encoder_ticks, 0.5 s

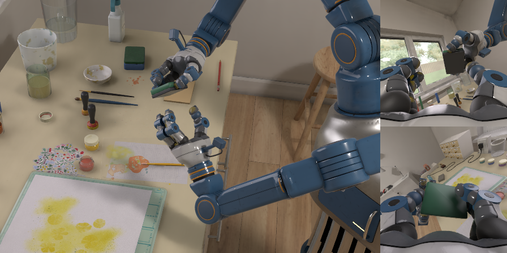R joints 96 33 50 122 -98 -43 140, 441 -392 272, 90 39 -19, 24 -82 -52, 57, tips 0 -42 115, 15 27 114, -15 48 117. L joints -14 103 20 48 93 88 -85, 472 -301 238, -9 -77 63, -94 -14 -31, 75, tips 0 50 116, 15 -48 117, -15 -48 117. Torso joints 179. Camera 1175 610 1142, -49 -61 -63, -80 60 5
3135,2422,2620,3440,933,1562,3645,57,0,-42,115,15,27,114,-15,48,117,1887,3224,2273,2595,3106,3053,1085,75,0,50,116,15,-48,117,-15,-48,117,179

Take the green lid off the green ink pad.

3076,2479,2614,3419,884,1522,3678,42,0,-27,112,15,28,115,-12,25,113,1888,3222,2273,2600,3106,3054,1084,76,0,50,116,15,-48,117,-15,-48,117,179
